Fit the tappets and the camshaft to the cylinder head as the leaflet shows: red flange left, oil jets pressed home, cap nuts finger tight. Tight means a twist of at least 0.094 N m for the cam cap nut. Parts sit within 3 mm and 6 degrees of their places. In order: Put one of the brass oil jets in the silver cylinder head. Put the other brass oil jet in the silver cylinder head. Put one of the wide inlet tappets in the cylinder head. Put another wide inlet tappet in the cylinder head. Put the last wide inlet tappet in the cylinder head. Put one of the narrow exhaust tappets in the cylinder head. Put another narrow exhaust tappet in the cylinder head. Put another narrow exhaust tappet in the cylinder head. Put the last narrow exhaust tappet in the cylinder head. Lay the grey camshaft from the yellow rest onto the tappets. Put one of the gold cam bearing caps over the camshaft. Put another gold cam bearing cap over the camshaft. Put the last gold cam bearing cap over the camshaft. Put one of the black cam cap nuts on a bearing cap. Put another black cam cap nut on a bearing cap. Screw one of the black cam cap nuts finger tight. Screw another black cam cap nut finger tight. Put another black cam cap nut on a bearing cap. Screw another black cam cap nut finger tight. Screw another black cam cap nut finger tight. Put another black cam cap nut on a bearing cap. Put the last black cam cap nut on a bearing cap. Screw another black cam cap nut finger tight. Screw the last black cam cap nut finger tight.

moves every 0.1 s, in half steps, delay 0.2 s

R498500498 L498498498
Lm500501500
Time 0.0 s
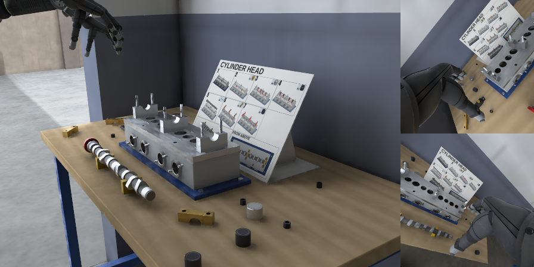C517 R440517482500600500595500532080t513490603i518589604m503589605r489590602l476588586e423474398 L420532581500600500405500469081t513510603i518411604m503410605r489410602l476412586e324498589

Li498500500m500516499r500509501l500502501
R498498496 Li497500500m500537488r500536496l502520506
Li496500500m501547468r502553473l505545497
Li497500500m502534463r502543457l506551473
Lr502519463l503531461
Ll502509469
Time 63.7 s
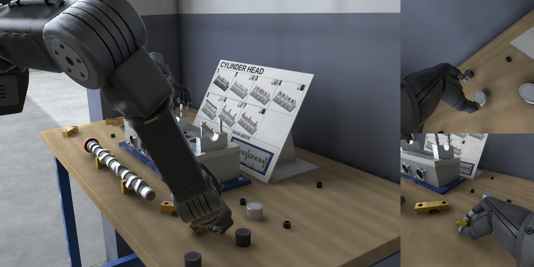C517 R496606435463583542575500566004t513526604i513550605m506537557r492534551l482533546e468507376 L478590621500600500425500434036t512494605i512427605m505464562r492467555l482468550e390526585

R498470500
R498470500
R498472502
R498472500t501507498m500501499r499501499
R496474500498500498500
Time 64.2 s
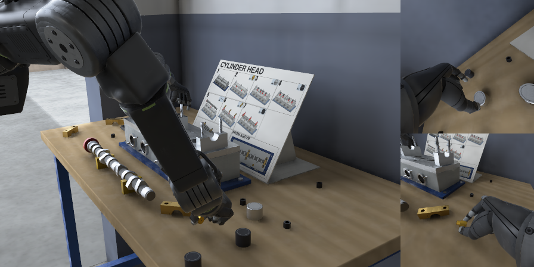C517 R496600435463583542576500566004t513526604i513550605m506537555r492535549l482534544e466502375 L478590621500600500425500434036t512494605i512427605m505464562r492467555l482468550e390526585

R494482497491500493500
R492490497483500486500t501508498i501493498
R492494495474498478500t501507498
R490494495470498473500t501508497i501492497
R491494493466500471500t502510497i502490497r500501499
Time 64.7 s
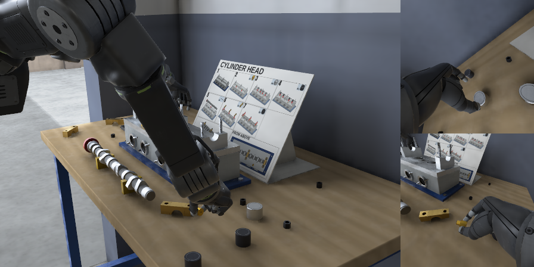C517 R496596435467586538576500565005t513526604i513550605m506538554r491535548l482534544e465497374 L478590621500600500425500434036t512494605i512427605m505464562r492467555l482468550e390526585

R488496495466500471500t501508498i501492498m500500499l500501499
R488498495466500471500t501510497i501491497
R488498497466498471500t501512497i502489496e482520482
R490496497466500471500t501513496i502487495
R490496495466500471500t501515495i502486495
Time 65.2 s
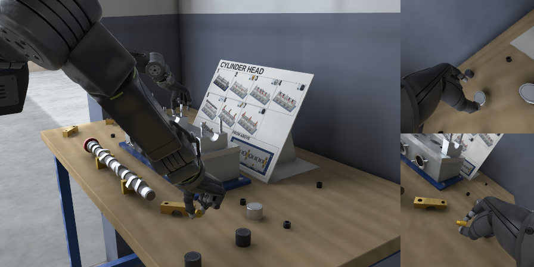C517 R495596433487598514576500566005t513526604i513550605m506538553r491536548l482535543e456500366 L478590621500600500425500434036t512494605i512427605m505464562r492467555l482468550e390526585

R492496495466500471500t501513496i502488496
R490498495466500471500t501509497i501492497r500500499
R490500495466500471500t501507498i501493498
R490500495466500471500
R490500495466500471500t501509497i502491497
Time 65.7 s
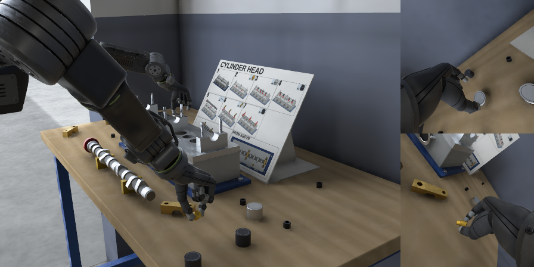C517 R494596431510599488575500566004t513527604i513550605m506538553r491536547l482535543e455504365 L478590621500600500425500434036t512494605i512427605m505464562r492467555l482468550e390526585

R491502493466500471500t501511497i502489496
R491502493465500469500t501512496i502488495
R491504493465500469500t501514496i502486495
R490504495464500471500t501516495i502485495
R491506513470496473500e479596510
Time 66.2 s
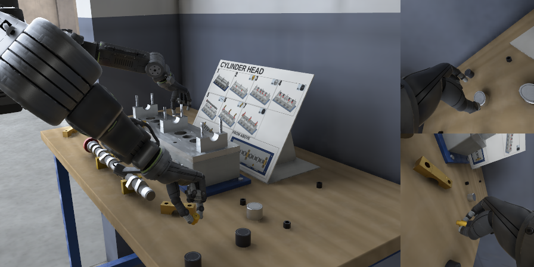C517 R493596429532587463575500566004t513527604i513550605m506538553r491536547l482535543e455517366 L478590621500600500425500434036t512494605i512427605m505464562r492467555l482468550e390526585

R490504525480492478500i503485494e433624504
R494502497482500482500t502515495e386630492
R497500472479506484500e390598492
R497500468479506484500e424562501
R495502486481502484500e451550512
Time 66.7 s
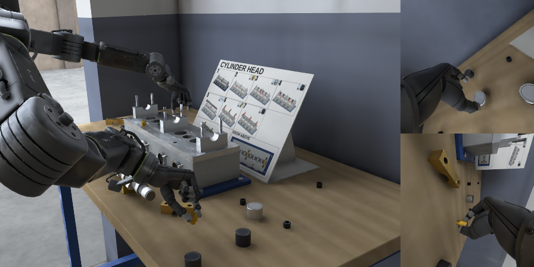C517 R493597431549570448574499568004t513527604i514550605m506538553r491536547l482535543e445540367 L478590621500600500425500434036t512494605i512427605m505464562r492467555l482468550e390526585

R496508496483500484500e459548514
R498516498t501510497i500490496e465540515
R498524500t501506498i500494498e469532513
R496528500r500500501e473526512
R496526500i501493498m500500501e477522510
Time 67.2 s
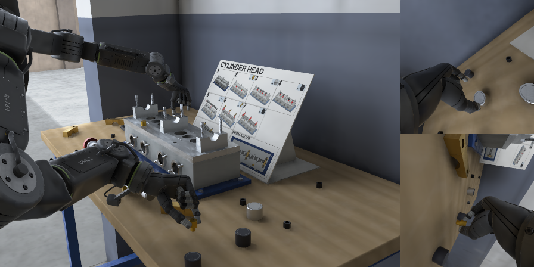C517 R492598426554557438575500566004t513527604i514550605m506538553r491536547l482535543e431552368 L478590621500600500425500434036t512494605i512427605m505464562r492467555l482468550e390526585

Rl500499501
hold
hold
hold
hold
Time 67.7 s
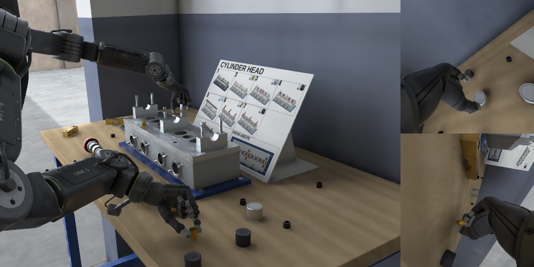C517 R492602426554556438575500566005t514527604i513551605m506538554r491536548l481534544e427556370 L478590621500600500425500434036t512494605i512427605m505464562r492467555l482468550e390526585

hold
R500500498
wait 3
R498502500e491508505
R498504500e485512507
R498508500e479516508
R498508500t500505499i501495499e479516508
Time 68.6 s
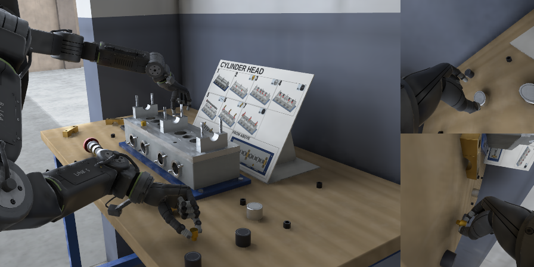C517 R493603426554556438575500566005t514527604i513551605m506538554r491536548l481534544e427557370 L478590621500600500425500434036t512494605i512427605m505464562r492467555l482468550e390526585

Rt500502500i500498500e479514508
Rt500499500i500501500
Rt501499500
Rt501498500i500502500
Rt501498500i500502500
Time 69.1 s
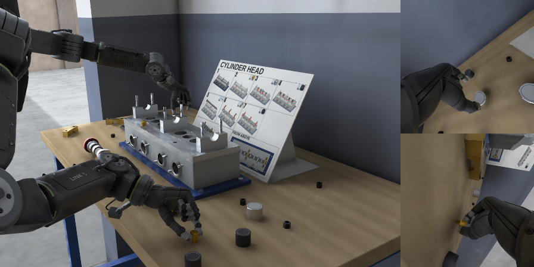C517 R492604426554556438575500566006t513526604i513552606m506538554r491536548l481534544e422559371 L478590621500600500425500434036t512494605i512427605m505464562r492467555l482468550e390526585

Rt500495500i500506500m500500501r500499501l500500501
Rt499496500m500499504r500498503
Rm499500505r500499502l501499505
Rm499500505r500498503
Rm500500504r500498503l500500503
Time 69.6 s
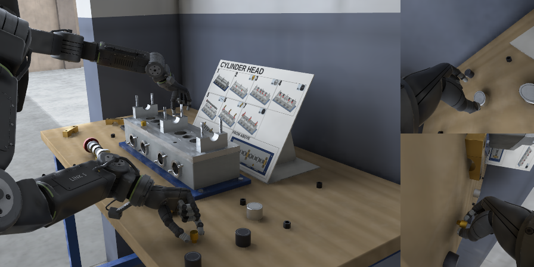C517 R493604426554556438575500566013t514521604i513557606m506537555r491535549l481534544e422560371 L478590621500600500425500434036t512494605i512427605m505464562r492467555l482468550e390526585

Ri499500500m500500502l500500501
Rm500500502r500500502l500500501
hold
R498496498e492506503
R498482498r500500501e484508505
R498468500e478508504
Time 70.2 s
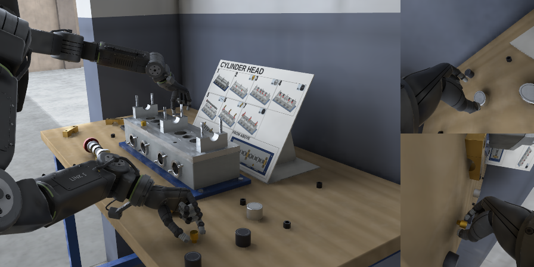C517 R493604426554556438575500566015t513520604i512559606m505537562r492533554l482533549e422559371 L478590621500600500425500434036t512494605i512427605m505464562r492467555l482468550e390526585

R498462500502500502500r500501501e480506502
R498464498506500505500t499498500i500502500e484502501
R500474496515500511500t499496500i500504500r500501501e484498497
R502482496522500520500e485494493
R502488496530500525500e493484485
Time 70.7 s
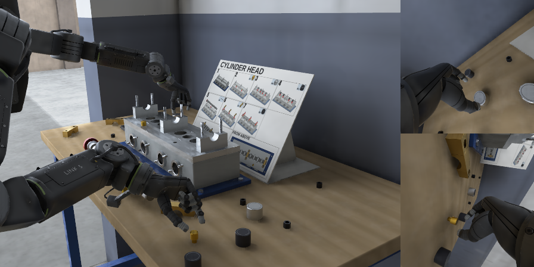C517 R492597426553559439575500566017t513519604i512560606m505537562r492534555l482533549e418560371 L478590621500600500425500434036t512494605i512427605m505464562r492467555l482468550e390526585

R502488496534500529500t500499500e508474479
R503488494536500529500
R503488494536498529500
R503488494534498529500
R503488494533498531500
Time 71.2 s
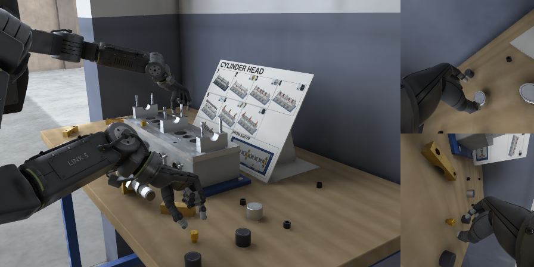C517 R493596426538582456575500566021t512516604i512563606m505537562r492534555l482533549e417556368 L478590621500600500425500434036t512494605i512427605m505464562r492467555l482468550e390526585

R503490494533500531500
R503490494535500531500
R502490496535500531500
R502490496534500529500
R502490496530500525500
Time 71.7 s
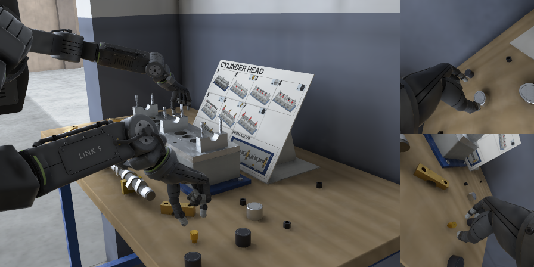C517 R493594425516597481574501567021t512516604i512563606m505537562r492534555l482533549e420547362 L478590621500600500425500434036t512494605i512427605m505464562r492467555l482468550e390526585

R500492496524500520500
R500494496515500513500
R498498498
hold
hold
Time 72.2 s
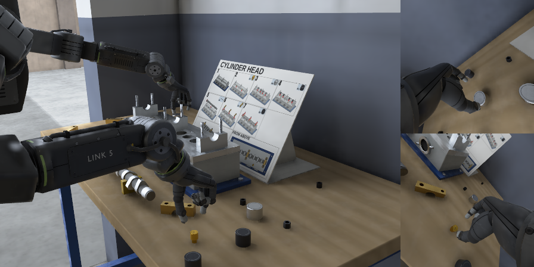C517 R493593425500600500574500567021t512516604i512563606m505537562r492534555l482533549e422541359 L478590621500600500425500434036t512494605i512427605m505464562r492467555l482468550e390526585

hold
hold
hold
R496500500
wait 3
R500518500
R502536500
R500544500
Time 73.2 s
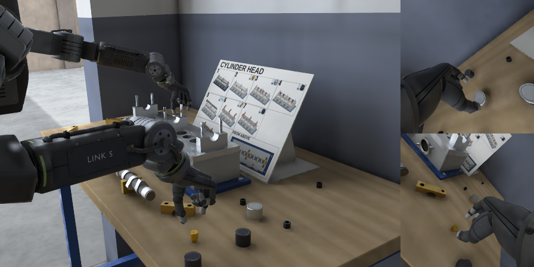C517 R493593425500600500574500567021t512516604i512563606m505537562r492534555l482533549e422541359 L478590621500600500425500434036t512494605i512427605m505464562r492467555l482468550e390526585

R500540500t500503500i500495500l501499501
R498530500t500505500i500493500
R498522500t500505500i500493500
R498512500t500504500i500493499
Rt500504500i501493499
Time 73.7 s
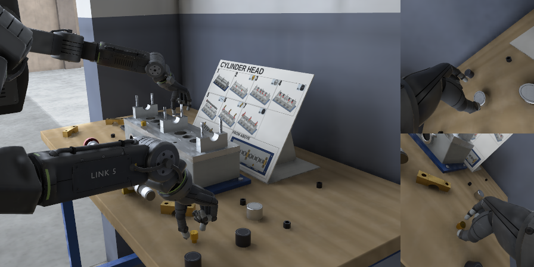C517 R493602425499600500574500567015t513519604i513558606m505537562r492534556l482533550e423543360 L478590621500600500425500434036t512494605i512427605m505464562r492467555l482468550e390526585

Rt500504500i501494500
Rt500504500
Rt500504500i500496500
Rt500504499i500495498
Rt501514495i502486494m500499498r500500498l500500498
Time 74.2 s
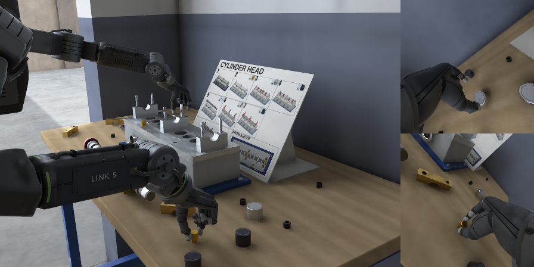C517 R494603425500600500574500567007t513524605i513551606m505537562r492534556l482533550e423544361 L478590621500600500425500434036t512494605i512427605m505464562r492467555l482468550e390526585

Rt502522491i504478489m500500497
Rt503525490i505477489r500500497l501500498
Rm500500497l501500498
Rr500500498
Rt502517494i503484493m500500497r500500498l500500498
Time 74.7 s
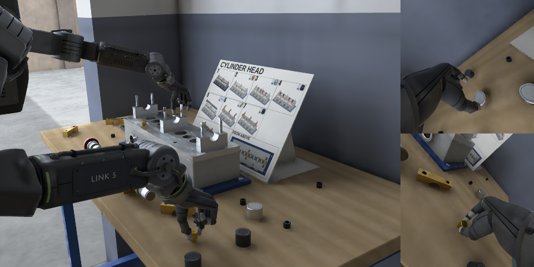C517 R493603425500600500574500567004t512526604i513548605m505537559r492534553l483533548e423544361 L478590621500600500425500434036t512494605i512427605m505464562r492467555l482468550e390526585

Rt502510497i502490496r500500498l500500498
R498496500m500500498r500500498
Rm500500498r500500498l500500498
R498498500m500500498r500500498l500501498
hold
Rt501511497m500501498r500501498
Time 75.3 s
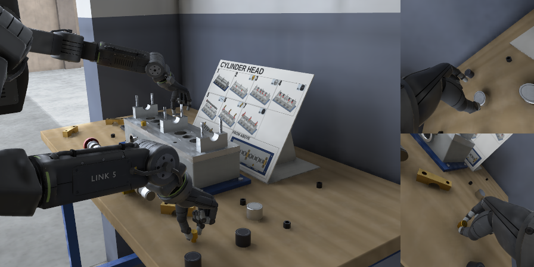C517 R494603425500600500574500567005t513526604i514549605m505537555r492534550l482533545e423544361 L478590621500600500425500434036t512494605i512427605m505464562r492467555l482468550e390526585

R498484502
R497458506
R494438526
R489428553500498500500
R485430581t502514496i502487496r499501499l500501500e555494509
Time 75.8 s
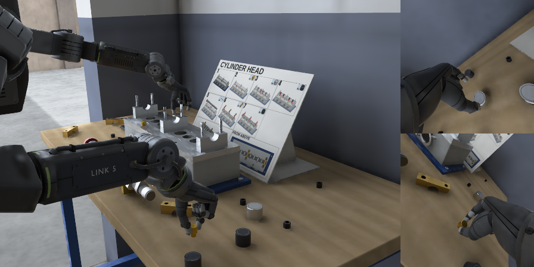C517 R493599426500600500574500567005t513525604i514549605m505538553r492534548l482534543e423543360 L478590621500600500425500434036t512494605i512427605m505464562r492467555l482468550e390526585

R481440601500496500500t502516495i502485494
R480448613500496500500t502518494i503482493
R478454616500496498500t502520493i504480491r500501500l500501499
R478458616502496498500t502523491i504478489
R477460618502496500500t503524490i505477488e591542582
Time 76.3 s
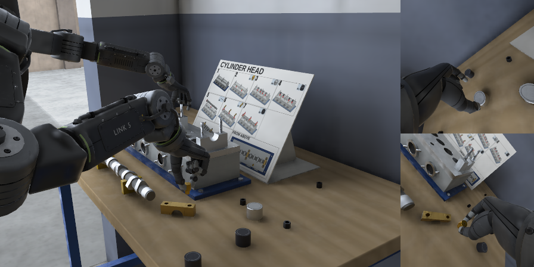C517 R490585447500600499573501569005t513526604i513548605m505538553r491535547l482535543e436542363 L478590621500600500425500434036t512494605i512427605m505464562r492467555l482468550e390526585

R477462622502494500500e592544599
R477464624502494500500e593536611
R475466626502494500500e600504615
R475468626502494500500e610462612
R477472624e608434612
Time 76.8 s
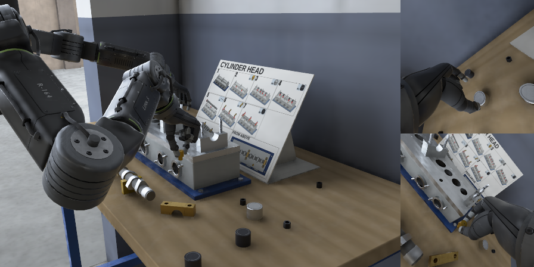C517 R485577474500600499571500571004t513526604i513548605m505538553r491536547l482535542e457550382 L478590621500600500425500434036t512494605i512427605m505464562r492467555l482468550e390526585

R477478620502496500500e594430617
R480490607502496500500e569444609
R483506581e541466584
R487512551500496500500e521482552
R492508523e508492527
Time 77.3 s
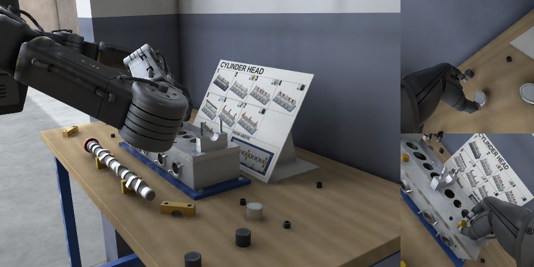C517 R481573501500600500569500573004t513526604i513548605m505538553r491536547l482535542e479540408 L478591621500600500425500434036t512494605i512427605m505464562r492467555l482468550e390526585

Re503496508
R500500500502500500500t502516494i503484493
Rt501510497i502490496
hold
R498504498 L496508498
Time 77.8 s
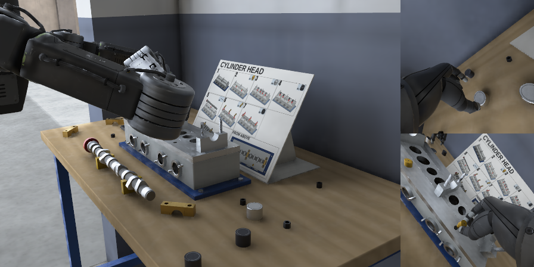C517 R480574506500600500568500573004t513526604i513548605m505538553r491536547l482535542e481537414 L478590621500600500425500434036t512494605i512427605m505464562r492467555l482468550e390526585

R500512498e500500498 L494528499
R500516498e502494498 L492546499
R500516498e504490498 L492554499
R498514498e504490500 L494550499t500497500i500505500
R498512500e506488501 L494540499
